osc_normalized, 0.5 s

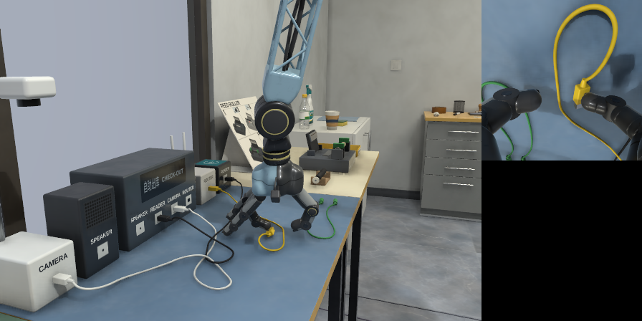R 611 -243 22, -6 -22 -97, 100 -9 -4, 46, tips 0 -36 158, 30 121 160, 0 33 160, -30 125 157. Camera 603 678 382, 11 -97 -21, -99 -11 -1

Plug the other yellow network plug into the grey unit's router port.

[0.016, -0.003, -0.018, -0.087, -0.065, 0.011, 0.55, 0.000, 0.035, -0.005, 0.000, 0.000, 0.000, 0.000, -0.041, -0.008, 0.000, 0.000, 0.000]
